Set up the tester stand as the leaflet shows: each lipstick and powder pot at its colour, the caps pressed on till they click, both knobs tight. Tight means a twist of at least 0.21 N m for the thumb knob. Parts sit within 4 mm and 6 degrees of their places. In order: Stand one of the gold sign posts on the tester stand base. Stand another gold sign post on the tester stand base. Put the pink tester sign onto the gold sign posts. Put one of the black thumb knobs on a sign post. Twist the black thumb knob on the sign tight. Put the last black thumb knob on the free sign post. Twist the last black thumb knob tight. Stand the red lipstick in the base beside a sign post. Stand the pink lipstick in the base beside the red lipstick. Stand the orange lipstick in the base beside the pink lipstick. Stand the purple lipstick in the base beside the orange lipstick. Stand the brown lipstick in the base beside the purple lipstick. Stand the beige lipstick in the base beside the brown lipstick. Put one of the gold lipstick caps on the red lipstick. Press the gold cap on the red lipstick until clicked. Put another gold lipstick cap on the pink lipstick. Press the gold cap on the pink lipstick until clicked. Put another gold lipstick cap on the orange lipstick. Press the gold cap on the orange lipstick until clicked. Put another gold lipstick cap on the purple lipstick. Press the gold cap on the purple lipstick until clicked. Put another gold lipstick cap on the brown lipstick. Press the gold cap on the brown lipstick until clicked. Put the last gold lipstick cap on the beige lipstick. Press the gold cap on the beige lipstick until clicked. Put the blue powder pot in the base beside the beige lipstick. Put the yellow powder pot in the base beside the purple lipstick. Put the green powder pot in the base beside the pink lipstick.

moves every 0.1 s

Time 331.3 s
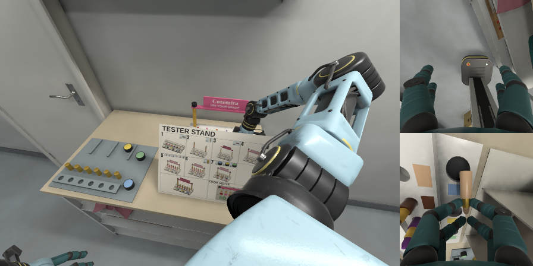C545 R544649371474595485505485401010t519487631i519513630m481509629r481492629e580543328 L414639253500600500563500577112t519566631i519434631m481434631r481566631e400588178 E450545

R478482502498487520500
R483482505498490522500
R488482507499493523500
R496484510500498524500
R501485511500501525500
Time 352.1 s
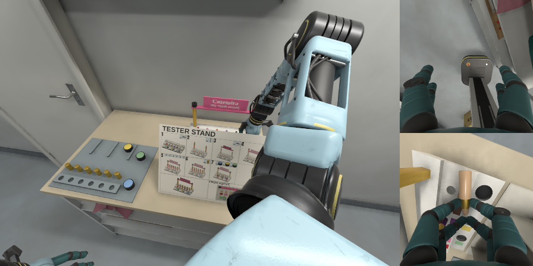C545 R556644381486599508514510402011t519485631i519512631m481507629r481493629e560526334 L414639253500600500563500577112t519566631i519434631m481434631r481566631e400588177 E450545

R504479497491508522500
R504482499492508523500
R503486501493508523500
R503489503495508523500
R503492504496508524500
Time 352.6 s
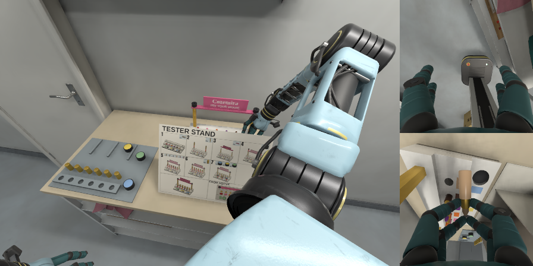C545 R557637382456590502501502400010t519485631i519512631m481507629r481493629e573531329 L414639253500600500563500577112t519566631i519434631m481434631r481566631e400588178 E450545

R504495505498508524500
R504497505499508524500
R504498505500509524500
R503498504501509523500
R503497504503510523500
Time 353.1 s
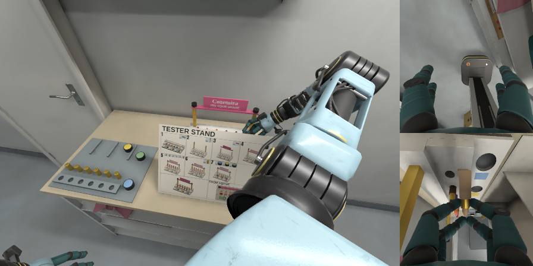C545 R557636384429570507488499401010t519485631i519512631m481507629r481493629e579542329 L414639253500600500563500577112t519566631i519434631m481434631r481566631e400588177 E450545

R503497503504511522500
R504496502505512522500
R504495501506512522500
R505495500508513521500
R504495500508513520500
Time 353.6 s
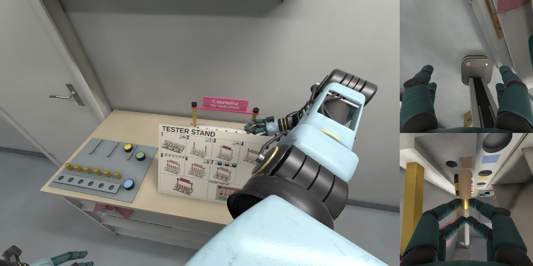C545 R559634386414544525472500404010t519485631i519512631m481507629r481493629e580551329 L414639253500600500563500577112t519566631i519434631m481434631r481566631e400588177 E450545

R504497501509514519500
R504499502509514519500
R503504505509515518500
R503508508508515517500
R502511510506513514500
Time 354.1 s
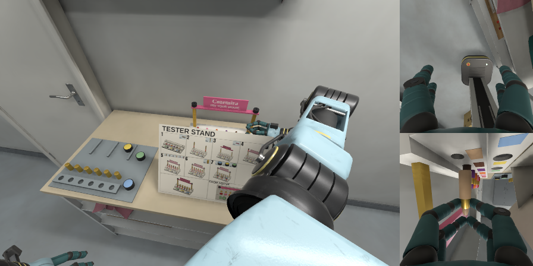C545 R560634389413517546453501412010t519485631i519512631m481507629r481493629e579561330 L414639253500600500563500577112t519566631i519434631m481434631r481566631e400588178 E450545

R501511510504511510500
R500509507502507506500
R500505503501504503500
hold
hold
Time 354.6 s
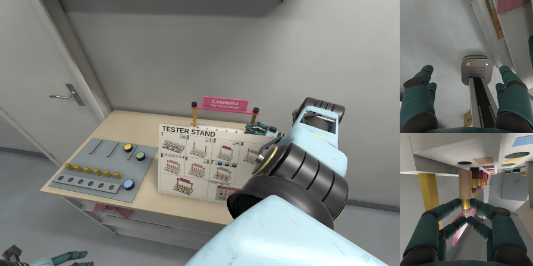C545 R560637392416509553446500416010t519485631i519512631m481507629r481493629e578569330 L414639253500600500563500577112t519566631i519434631m481434631r481566631e400588178 E450545

R500499499
hold
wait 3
R500504499501500500500
R500509499
R500511498501500501500
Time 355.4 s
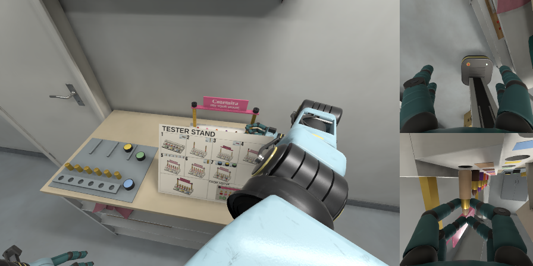C545 R560639392416509553446500416010t519485631i519512631m481507629r481493629e577570330 L414639253500600500563500577112t519566631i519434631m481434631r481566631e400588178 E450545

R500510498
R500506498
hold
hold
hold
R500503499
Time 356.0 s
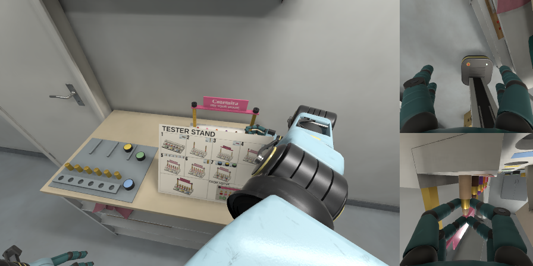C545 R560641392416508553446500416010t519485631i519512631m481507629r481493629e576574330 L414639253500600500563500577112t519566631i519434631m481434631r481566631e400588178 E450545

R500507499500501499500
R500509499
R500508499
hold
R500502498
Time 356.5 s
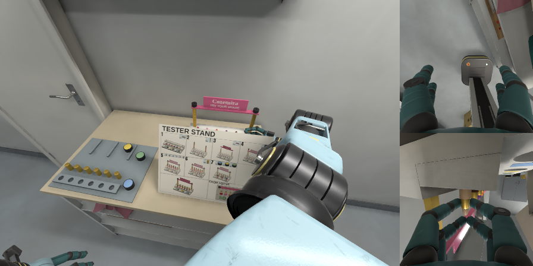C545 R560644392416509554446501416010t519485631i519512631m481507629r481493629e575578329 L414639253500600500563500577112t519566631i519434631m481434631r481566631e400588178 E450545

hold
hold
Rt500504499i500495499m500499500r500501500
Rt500501500i500498500
Rt500499500i500501500m500501500r500499500
Rt500497500i500503500m500503500r500497500
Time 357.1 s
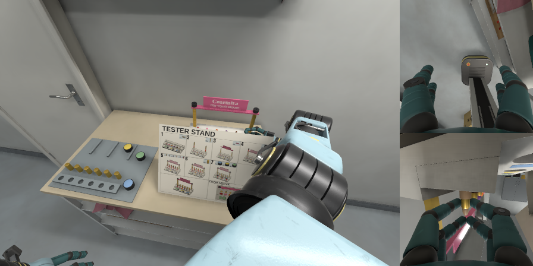C545 R560644392416509554446501416012t519485631i519513631m481507629r481493629e575578329 L414639253500600500563500577112t519566631i519434631m481434631r481566631e400588178 E450545

Rt500495500i500505499m500506500r500494500
Rt500491500i500509500m500511501r500489501
Rt500495500m500511502r500489502
Rt500498500m500509501r500491501
Ri500502500m500506501r500494501
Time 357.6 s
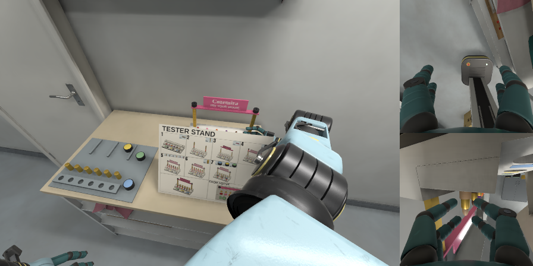C545 R560645392416509554446501416028t519477631i519521631m481519631r481481631e575578329 L414639253500600500563500577112t519566631i519434631m481434631r481566631e400588178 E450545

hold
hold
hold
R507498495t500498500i500502500m500503500r500497500
R513496491
R515490488i500502500
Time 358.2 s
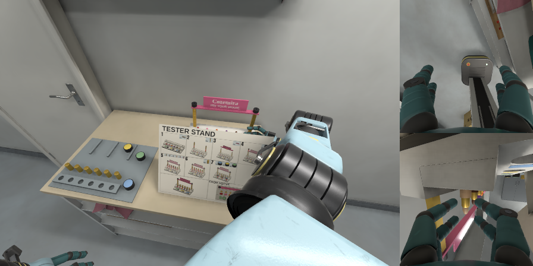C545 R562644391416509554446501416030t519477631i519523631m481523631r481477631e576578329 L414639253500600500563500577112t519566631i519434631m481434631r481566631e400588178 E450545

R513480487m500501500
R510464488501499501500
R506448489
R502435492
R498429496500500500500
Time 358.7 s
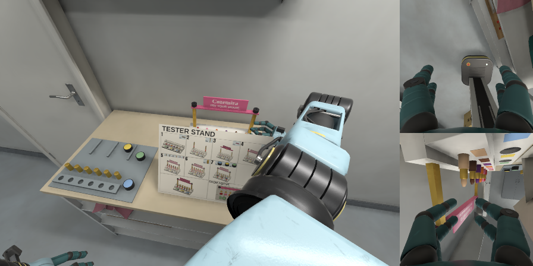C545 R566630387417509554445501416032t519476631i519524631m481524631r481476631e580561330 L414639253500600500563500577112t519566631i519434631m481434631r481566631e400588177 E450545

R494427501499500499500
R491426505
R487427510
R485428513500499500500
R482431516500499501500
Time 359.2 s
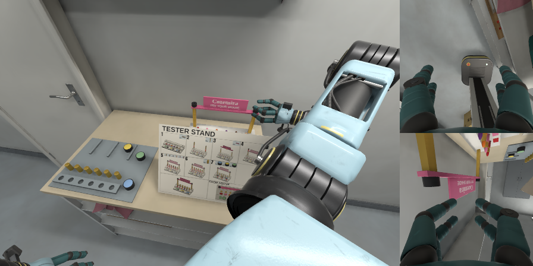C545 R563603389417510555444500417032t519476631i519524631m481524631r481476631e580533324 L414639253500600500563500577112t519566631i519434631m481434631r481566631e400588178 E450545

R482435517
R483446515501499501500
R486459512502498501500
R491475507
hold
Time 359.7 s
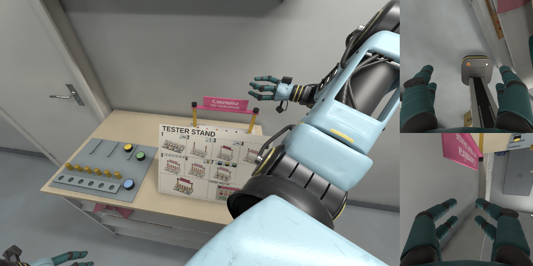C545 R556580396416509554446501416032t519476631i519524631m481524631r481476631e577521319 L414639253500600500563500577112t519566631i519434631m481434631r481566631e400588178 E450545

hold
R500498498500500500500
R500499498
hold
B502502500
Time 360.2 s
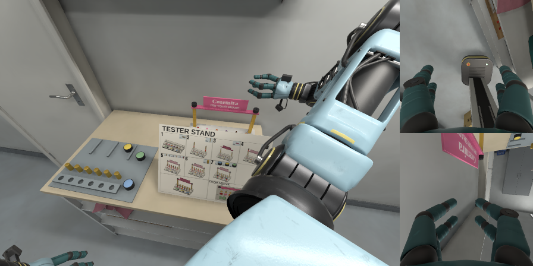C545 R555579396416509554446501416032t519476631i519524631m481524631r481476631e577520318 L414639253500600500563500577112t519566631i519434631m481434631r481566631e400588178 E450545

B509509500
B518518499
B528527499
B536535499
B543541499
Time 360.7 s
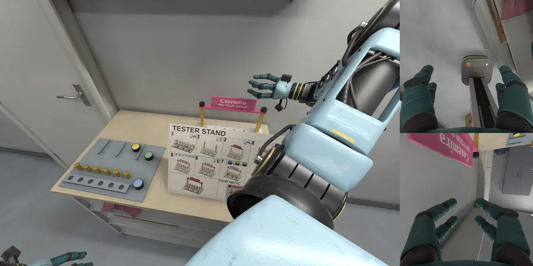C545 R554579396416509554446501416032t519476631i519524631m481524631r481476631e575520318 L413639252500600500563500577112t519566631i519434631m481434631r481566631e398588177 E450545

B546545499
B548546499
B547546499
B544542499
B538537499
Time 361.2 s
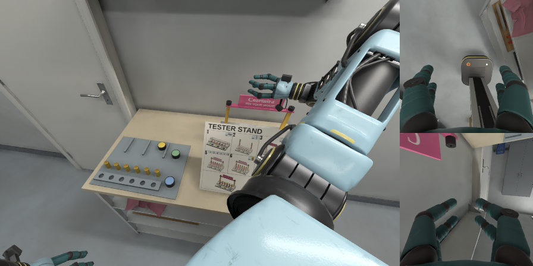C545 R555579397416509554446501416032t519476631i519524631m481524631r481476631e575520318 L414639253500600500563500577112t519566631i519434631m481434631r481566631e397588177 E450545

B531530499
B522522499
B512512500
hold
hold
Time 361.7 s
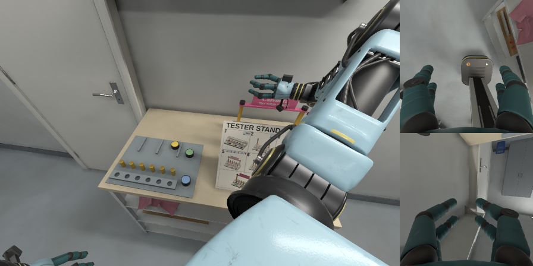C545 R556579396416509554446501416032t519476631i519524631m481524631r481476631e579520319 L415639253501600500564500577112t519566631i519434631m481434631r481566631e402588178 E450545

hold
hold
hold
hold
hold
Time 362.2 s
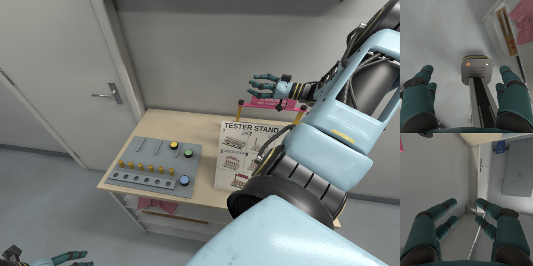C545 R555579397416509554446501416032t519476631i519524631m481524631r481476631e577520318 L414639253500600500563500577112t519566631i519434631m481434631r481566631e400588178 E450545

hold
hold
hold
hold
hold
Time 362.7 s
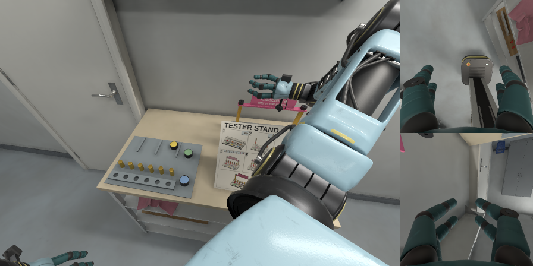C545 R555579397416509554446501416032t519476631i519524631m481524631r481476631e577520318 L414639253500600500563500577112t519566631i519434631m481434631r481566631e400588178 E450545

hold
R495499498497500502500
R490500497494500505500
R481500496489500509500
R475500495486500512500
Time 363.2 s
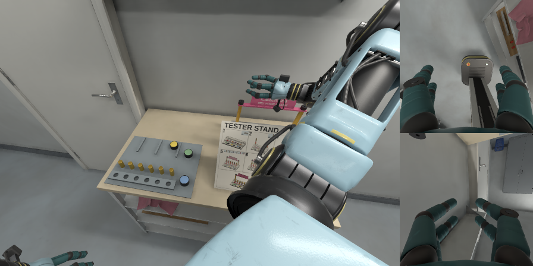C545 R552580396416508553446493416032t519476631i519524631m481524631r481476631e576520318 L414639253500600500563500577112t519566631i519434631m481434631r481566631e400588178 E450545

R470500495483500514500
R468500495481500515500
R468500494480500516500
R468500494480500516500
R469501494480500516500
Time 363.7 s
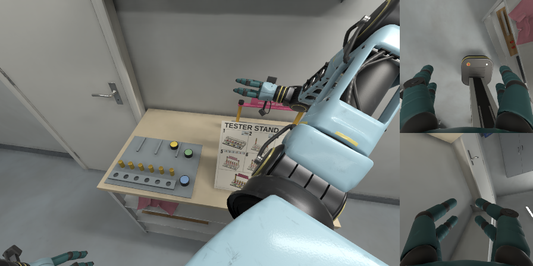C545 R540580395415504552451460423032t519476631i519524631m481524631r481476631e576519318 L414639253500600500563500577112t519566631i519434631m481434631r481566631e400588178 E450545

R468501494481500516500e497500503
R468501495480500516500e496500504
R467501495480500516500
R466501495480500515500
R464502495480500514500
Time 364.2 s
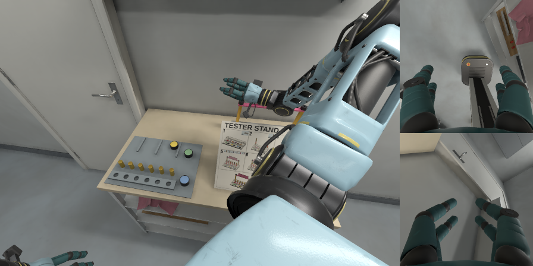C545 R526581393415499552463430439032t519476631i519524631m481524631r481476631e575519319 L414639253500600500563500577112t519566631i519434631m481434631r481566631e400588178 E450545

R462502495480500514500
R460503496479500514500
R457504497478499513500
R454505497478499512500
R450506498477499511500
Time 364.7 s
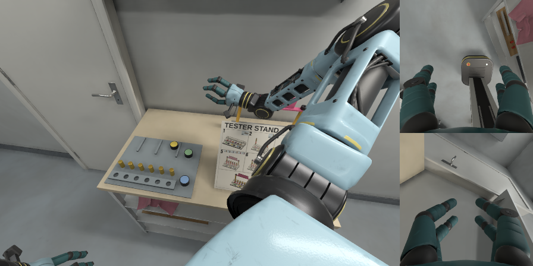C545 R509582393415499552479409463032t519476631i519524631m481524631r481476631e575522322 L414639253500600500563500577112t519566631i519434631m481434631r481566631e400588178 E450545

R448507498477498510500
R444508500477498509500e497520516
R442509501477497508500
R438511502476497507500
R435512502476496505500
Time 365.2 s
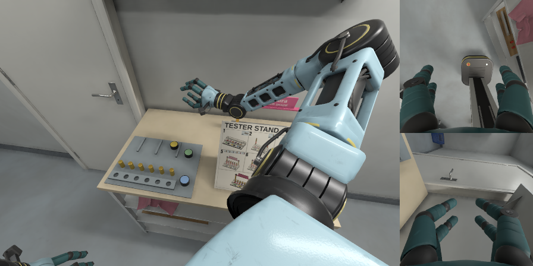C545 R486586393413504549492400495032t519476631i519524631m481524631r481476631e575531328 L414639253500600500563500577112t519566631i519434631m481434631r481566631e400588178 E450545

R432513503475496504500
R431514502475495503500
R435514502475496502500e491603511
R438515499475497501500
R438515493475498500500
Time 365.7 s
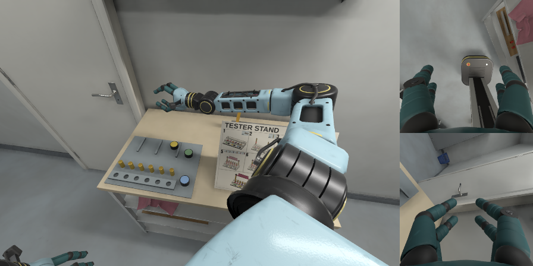C545 R458593394410516541497405530032t519476631i519524631m481524631r481476631e572565335 L414639253500600500563500577112t519566631i519434631m481434631r481566631e400588177 E450545

R436515485475498499500
R438515479475499498500
R442515475475501497500
R447516471475502496500
R451516467475502495500
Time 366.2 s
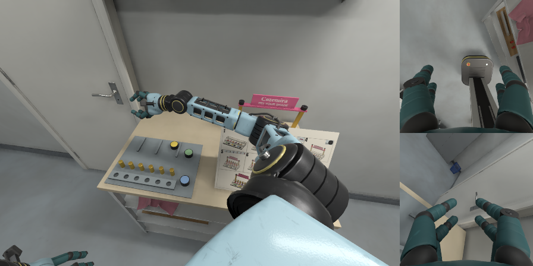C545 R434600387410531531494421562032t519476631i519524631m481524631r481476631e552589336 L414639253500600500563500577112t519566631i519434631m481434631r481566631e401588177 E450545

R455516462476503494500
R458515458476504494500
R462515455476504493500
R465515453477505492500
R469516453477505491500
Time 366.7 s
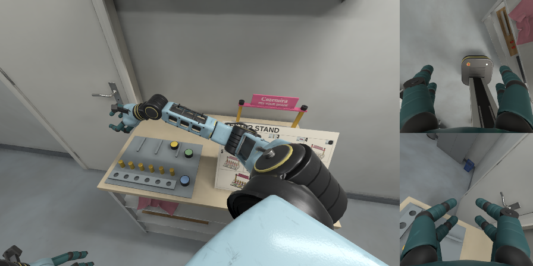C545 R416607370415548522492448585032t519476631i519524631m481524631r481476631e534597333 L414639253500600500563500577112t519566631i519434631m481434631r481566631e401588178 E450545

R471517453478506491500
R475520457478507490500
R479524461478508489500
R484529469479509488500
R490535476481510488500
